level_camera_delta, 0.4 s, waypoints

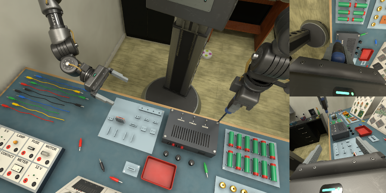R -115 554 372, 88 26 -39, -40 0 -92, 110. L 291 494 269, 0 100 0, -48 0 -88, 29. Base. Camera 719, -1 85 53, 100 2 0

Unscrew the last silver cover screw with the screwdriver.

R500501500499500499500 L500501501499597500471 B500500500
